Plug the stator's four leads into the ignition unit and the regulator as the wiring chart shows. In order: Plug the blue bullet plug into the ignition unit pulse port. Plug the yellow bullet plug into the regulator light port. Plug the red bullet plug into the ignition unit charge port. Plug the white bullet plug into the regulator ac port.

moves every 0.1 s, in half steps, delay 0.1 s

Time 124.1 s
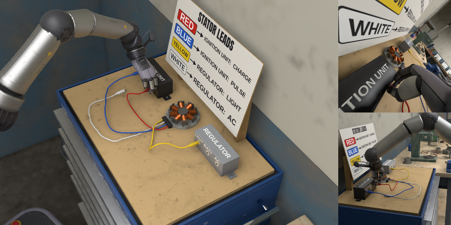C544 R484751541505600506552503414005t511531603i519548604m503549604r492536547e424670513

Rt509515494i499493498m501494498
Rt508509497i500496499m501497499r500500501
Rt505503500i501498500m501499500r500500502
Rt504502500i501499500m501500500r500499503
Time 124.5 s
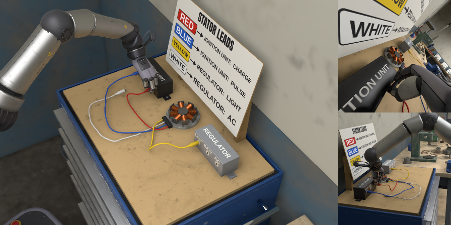C544 R484751541505600507552503414004t513531603i518548604m504549604r492536547e424670513

hold
Rr500499503
hold
Rt501502500r500500501
R509504507t499500500i501500500r500500499
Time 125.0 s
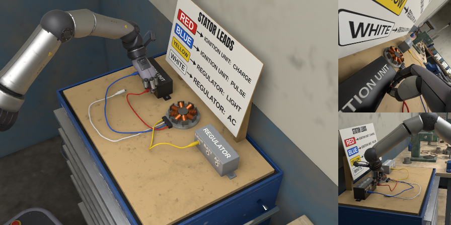C544 R485751541505600507551503414006t513529604i519548605m505549604r492535551e424670513

R508504506t500499500i500502500m500502500
Rt500497500i500503500m500503500
R506504505i500504500m500504500
R505504504m500502500
R503502502i501504501
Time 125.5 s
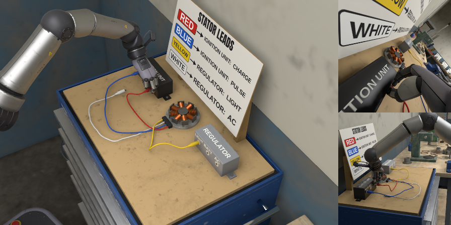C544 R485751541506600507551503414011t513527604i518549604m505552604r492535550e424670513

R503502500i501504501
Ri502504501
R501504498i502504501
R500504497i502505501
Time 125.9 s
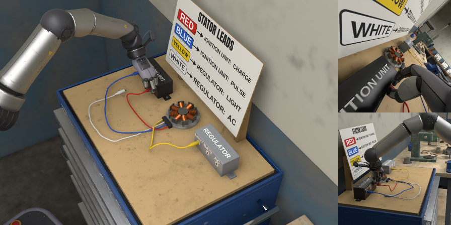C544 R484751541506600507552503414012t513526604i518550604m505553604r492535550e423670513

R498504496
R497502498
R495502496
R494500495
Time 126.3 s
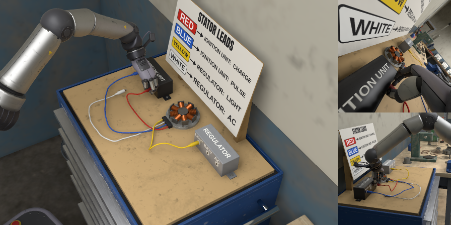C544 R484752541506600507552503414014t513526604i519553605m505553604r492535550e423669513

R494500495
Ri499500500
Ri499498500
hold
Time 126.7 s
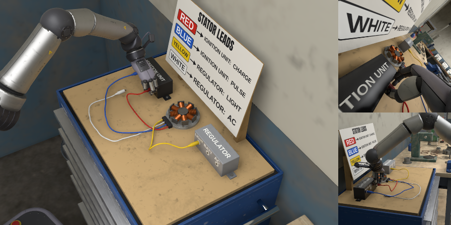C544 R484752540505600507552503415015t513526604i520555605m505553604r492535550e423669513

Ri500498500
hold
hold
hold
R496496499
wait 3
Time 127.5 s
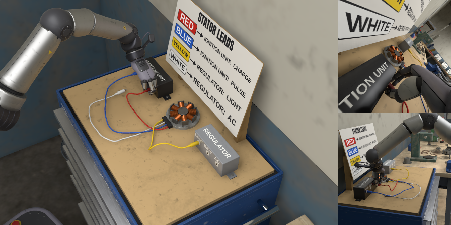C544 R483752540505600507552503415014t513526604i519552605m505553604r492535550e423668513

Rt500499500i500501500m500501500r500500502
R497498500i500502500m500501501r500499503
Rt500498500i501502500r500499504
Rt500504500i501496500m500496501r500499504
hold
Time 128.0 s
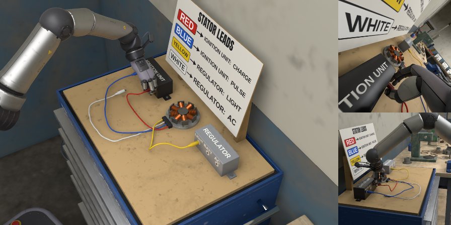C544 R483752540505600507552503415016t513525604i519554605m505554605r492534553e422668513

Ri500495500m500495500
Rt500499500i500495500m500494500
Ri500495500m500496500
Rt501511496i499495498m500494497r500501499
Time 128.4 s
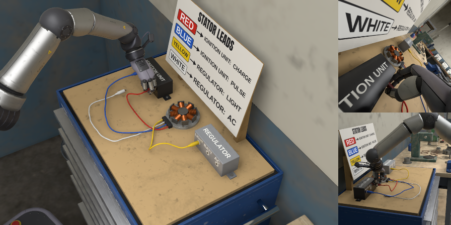C544 R483752540505600507552503415009t513527604i520549606m505549606r492533555e422668513

Rt503525490i498491495m499491494r500500498
Rt504534483i497487493m499487491r500500497
Rt504532484
Ri497485493m499486492r500500498
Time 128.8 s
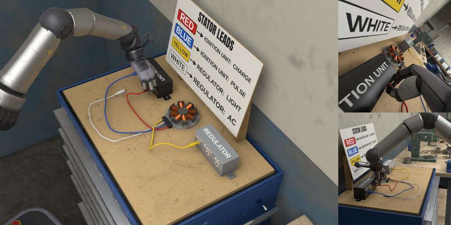C544 R483752540505600507552503415005t513530604i520548605m506548605r492534553e422668513

Rr500500498
Rr500500498
Ri493487494r500500498
hold
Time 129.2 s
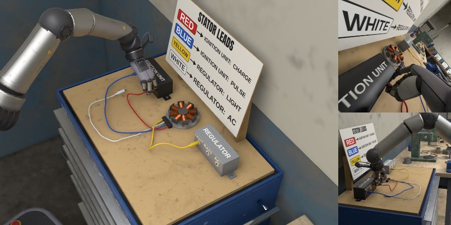C544 R483752540505600507552503414004t514529604i524546604m501546604r492534551e422668513

Ri494486493r500500498
Rt503527487i498486494m504488494r500500498
Rt503529485i498484493m504486493r500501498
hold
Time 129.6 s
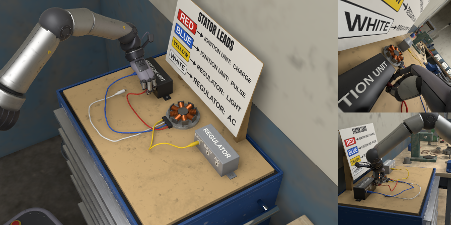C544 R483752540505600507552503415005t514530604i520548605m503547605r492534549e422668513

Rt502529485m501486492
Rr500501499
hold
Rt502529485m504486492
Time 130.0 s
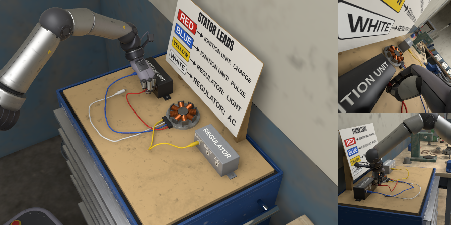C544 R483752540505600507552503415004t513530604i514547604m500547604r492535548e422668513

hold
Rt501529485r499501500
hold
Rt500530484m501487492
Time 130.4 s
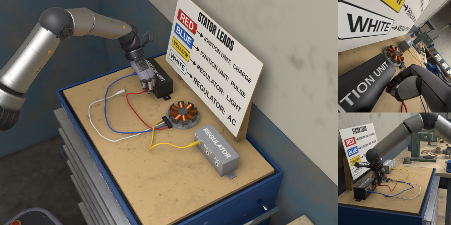C544 R483752540505600507552503415005t513530604i514547604m503547605r491536547e422668513

R500500500
R502500501
R502500501
R503500500t501529485i503484493m503486492
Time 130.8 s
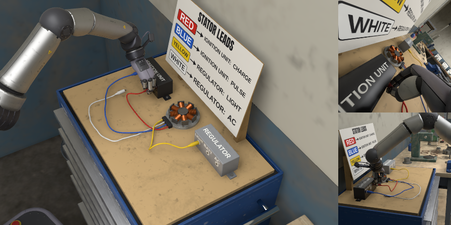C544 R483752541505600507552503415005t511530604i514547605m501547604r491536547e423668513

R504500501
hold
R506500505t500529485i500485493m498487493
R505500507
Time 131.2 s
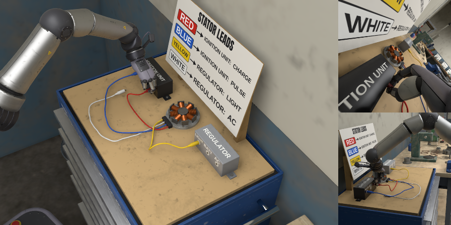C544 R484752540505600506552503414005t511530604i517547605m508547604r491536547e423669513

hold
hold
Rt503529485i503484492
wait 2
R502500504
R503500505
R505500507
R507500508
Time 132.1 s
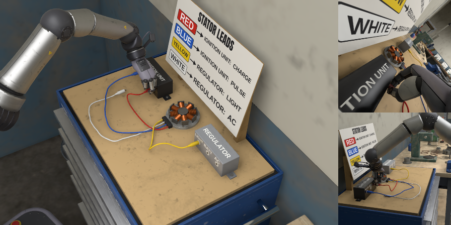C544 R484752540505600506552503414005t509530603i514547604m504548605r491536547e423669513

R508500509
hold
R508500509
hold
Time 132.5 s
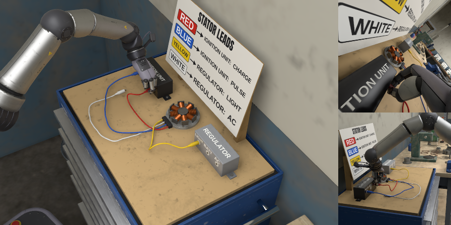C544 R484752540505600506552503414005t508530603i514547604m504548605r491536547e423670513

hold
hold
hold
R508500509t505528486m500485493
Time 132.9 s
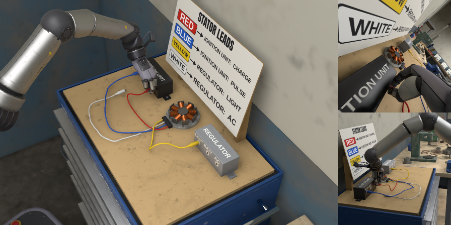C544 R484752541505600506552503414005t507530603i514547604m504548605r491536547e423670514

R510500510
hold
R510500513t506529485i501487494m497486492
hold
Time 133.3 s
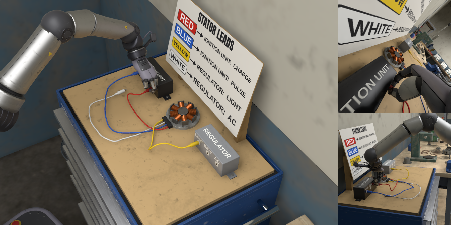C544 R485752540505600506551503414004t507530603i516546604m507547605r491536547e424670514

Rt508529485
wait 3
R509500515t510529485m497485492
R510500516
hold
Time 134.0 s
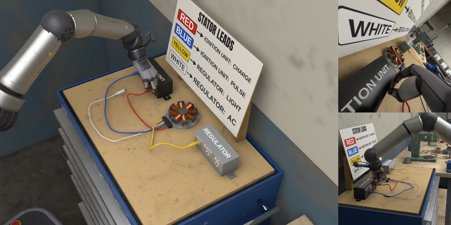C544 R485752541505600506551503414004t507530603i516546604m507548604r491536547e424671514

hold
R508502512t511529485i501486494
hold
hold
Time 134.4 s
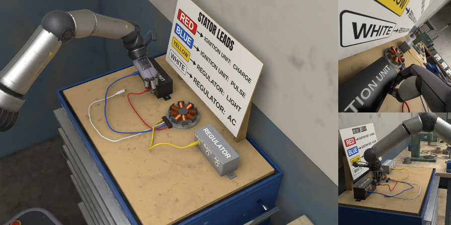C544 R485751541505600506551503414004t507531603i516547604m504548605r491536547e424671514

R507502511
R505502509t511529485i500485493
R504502508
R502500507
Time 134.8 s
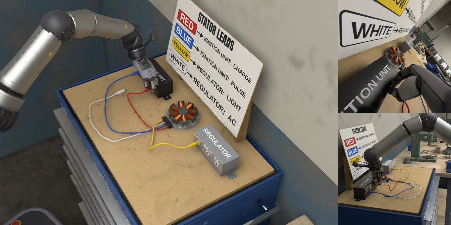C544 R485751541505600506551503414004t508530603i514547604m504548605r491536547e424671514

R499500504t512529485i503487495
R498500503
R496502502
R496502502i501485493
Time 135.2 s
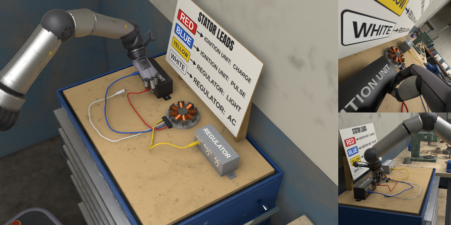C544 R485751541505600506552503415004t510530603i516548605m504547605r491536547e423670514

hold
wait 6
R496500502
R494500501
Ri500484493
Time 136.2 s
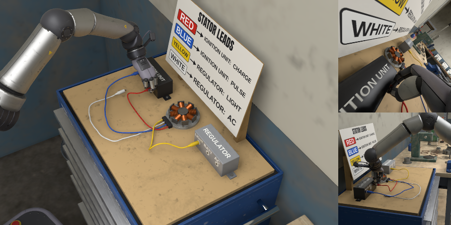C544 R484751541505600507552503415004t511530603i516547604m504547604r491536547e423669514

hold
hold
R496500499
hold
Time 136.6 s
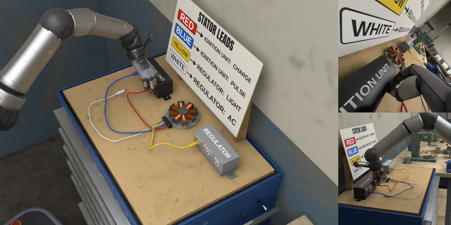C544 R484751541505600507552503415004t512530604i515547605m504547604r491536547e423669513

hold
hold
hold
R494500498
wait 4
R496500499
hold
hold
Rt505522491i501487495m500490495
Rt502508498i501496499m500497499
Rt500499500i500501500m500501500
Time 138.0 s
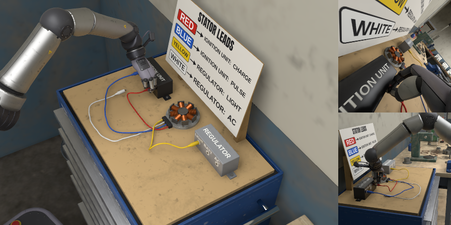C544 R484751541505600507552503415005t512530604i516547605m504546604r491536547e422669513

Rt500498500i499502500m500502500
Rt500498500i499503500m500503500
Rt500497500i499504500m500504500
Rt501494500i501508500m500508500r500499504
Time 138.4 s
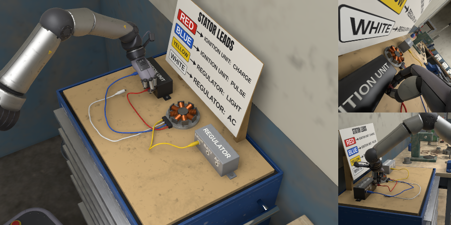C544 R484752541505600507552503415010t512527604i515550605m504549605r491536547e422669513

Ri502506500
R497498500t501497500i503504500m501505500r500499504
Rr501499504
Ri503500500r501499504
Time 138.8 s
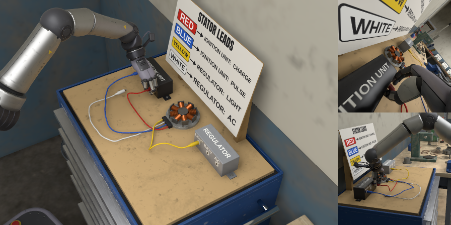C544 R484752541505600507552503415022t513522604i517556605m505556605r491535551e422669513

hold
hold
Rr500500501
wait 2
Ri500501501m500500501
R496496499e503498492
R491494498
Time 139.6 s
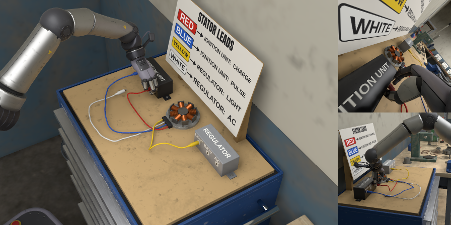C544 R484752541505600507552503415022t513522604i520557605m505557605r492534555e422669513

R487490494499500502500
R482488493
R482484493498500503500i500499499
R482482493495498503500
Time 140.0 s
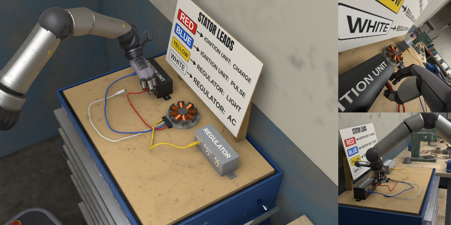C544 R482751540504600506552503415022t513522604i520557606m505557606r492534555e422668512

R484478495495498503500
R485478496495498503500
R487480497
R490482497498500503500
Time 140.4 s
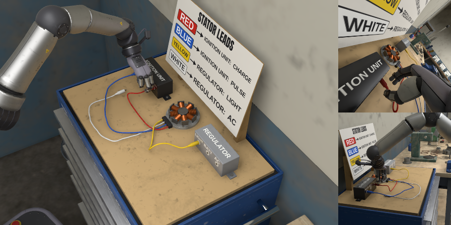C544 R480748539502600504553502415022t513522604i520556605m505557606r492534555e421666511

R491486498
R494488498
R496492499499500502500
hold
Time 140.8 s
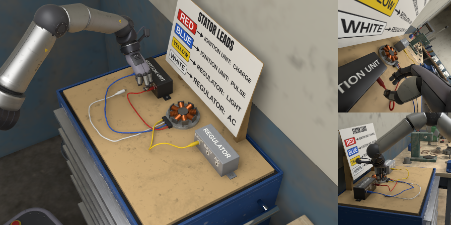C544 R479746539501600503553502415022t513522604i520556605m505557606r492534555e420664511

hold
hold
R486498504
R473498509
R456498516500498500500
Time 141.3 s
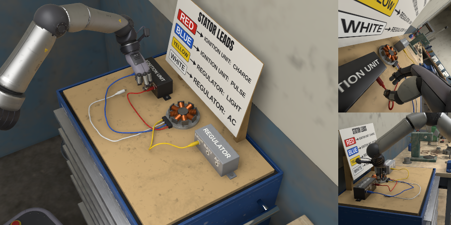C544 R478745539501600502553502415022t513522604i520556605m505557606r492534555e420664511

R444498522
R439500523
R440502521501498498500e474486507
R444502519e478488505
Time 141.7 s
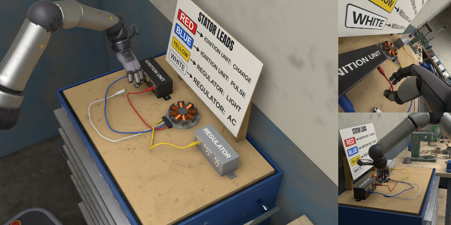C544 R470745542501600502553502415022t513522604i520556605m505557606r492534555e416662512

R451502517500496500500
R457502512
R464504507
R470510502500498500500
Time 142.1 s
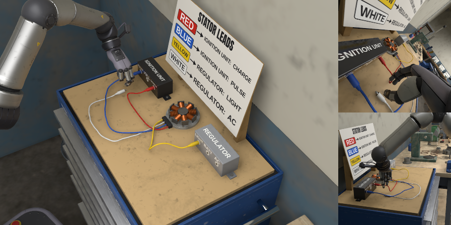C544 R463746545501600503555502416022t513522604i520556605m505557606r492534555e412661513

R476518499
R481532495
R485542496
R490546497
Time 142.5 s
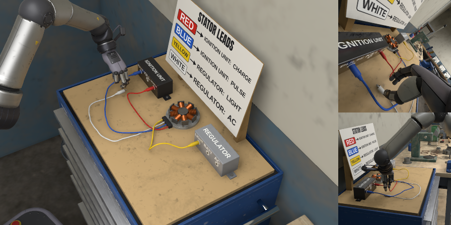C544 R459749545501600503555502417022t513522604i520556605m505557606r492534555e411661514

R491544498
R493536499
R496524499
R497514500
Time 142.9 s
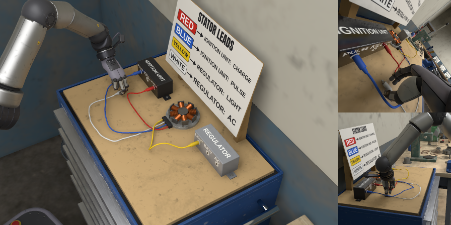C544 R458756545501600503555502417022t513522604i520556605m505557606r492534555e411663517

R498506499
hold
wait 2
Rt500502500i500498500m500498499
R498502499t500505499m500496499
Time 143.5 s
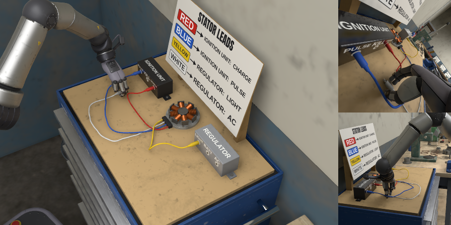C544 R458758545501600503555502417022t513522604i520556605m505557606r492534555e411664518

R498506499t500502500m500498500
R498508499t500506499i500498500m500497499
R498508499t500499501i500500501m500501501
R498506499t500504499i500498499m500497499
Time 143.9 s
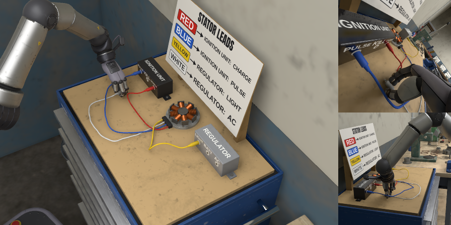C544 R458759545501600503555502417016t513525604i520554605m505554605r492534555e411665518

R497508500t500497501i500501501m500501501
Ri500502500m500501500
R497506500
Rt499496501m500502500
hold
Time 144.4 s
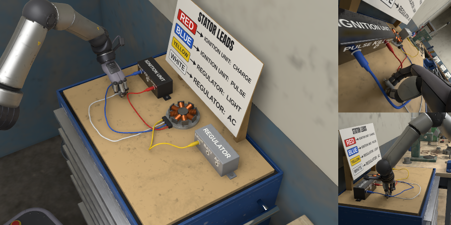C544 R458759545501600503555502417015t513527604i520554605m505554605r492534555e411665519

R498504499t499495501i500502501m500502501
Rt499494501
hold
Ri501503501
Rt499495501
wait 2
Rt500504500i500495500m500495500
R497506500t500505500
Ri500494500m500494500
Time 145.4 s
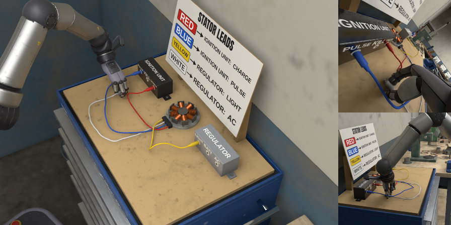C544 R458759544501600503555502417018t513523605i520554606m505554605r492534555e411665518

Rt500506500i500493500m500494500
R498506503t500505500i499492499m500495500
Rt500500499i499491499m500499500
Rt500507498i499493498m500496498
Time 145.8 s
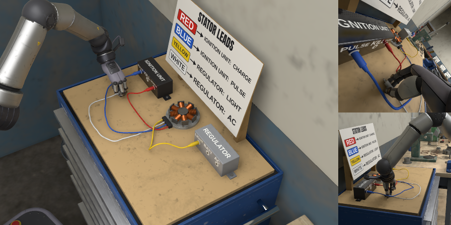C544 R458758544502600503555501417009t513528605i521550607m505548606r492534555e411665518

R498506503t502518493i498490496m499492495r500500498
Rt503528488i497487494m499487493
R498504503t504529486i496486493m499487492r500500497
Ri496485493m499486493
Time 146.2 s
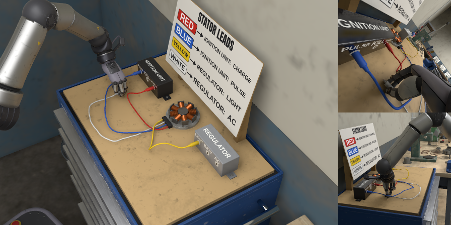C544 R458759544502600503555501417006t512529604i521547606m505547605r492534554e411665518

Rr500500498
R496506502t504527487r500500498
Rr500500498
hold
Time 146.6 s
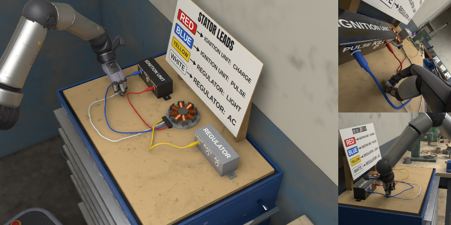C544 R458759544501600503555502417005t512530604i519547606m508547605r492534551e411665518

R497504500m496486492r500500498
hold
R497506500
Rt504527487i498486494r500501498
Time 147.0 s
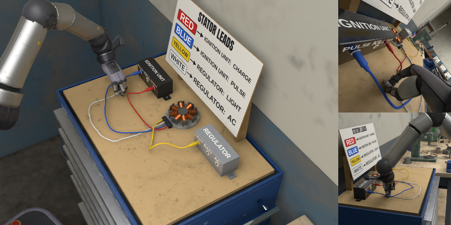C544 R458759544501600503555502417005t512530604i519547606m508547605r492534549e411665518

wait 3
Rm496485492r499501499
hold
hold
R499498502501500498500
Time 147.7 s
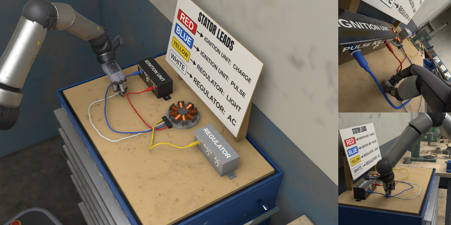C544 R458759544501600503555502417005t512530604i519547606m507547605r491536547e411665518

R497496500
R497490500504500495500
R497482500505500494500
R497476500506500492500
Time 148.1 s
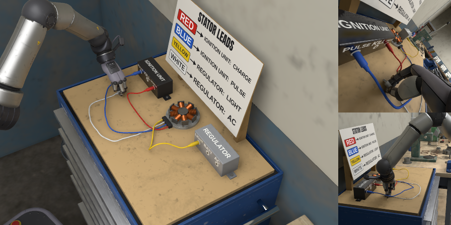C544 R458758544502600504555502417005t512530604i518547606m506547605r491536547e410664518

R497476500506500492500
R498478499505500494500
R500482500504500495500
R500486500502500494500
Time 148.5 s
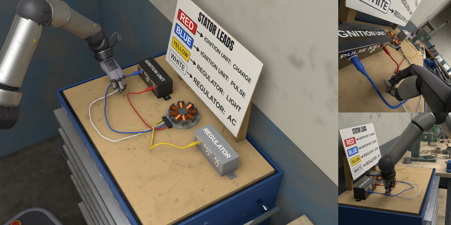C544 R458755545506600507556502417005t512530604i518547606m506547605r491536547e408661517

R499490502
hold
hold
hold
